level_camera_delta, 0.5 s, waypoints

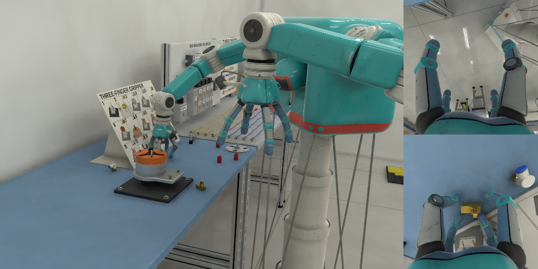R -136 519 1575, 0 100 0, -97 0 24, 47, tips 0 -31 123, 31 0 123, 0 29 123, -31 0 123. L 117 232 826, 0 100 0, -23 0 97, 126, tips 0 73 123, 73 0 123, 0 -73 123, -73 0 123. Base. Camera 536, 1 26 96, 100 -3 0

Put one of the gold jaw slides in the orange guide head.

R500501500500500500491t500505500i495500500m500496500r505500500 L500500500500500500500
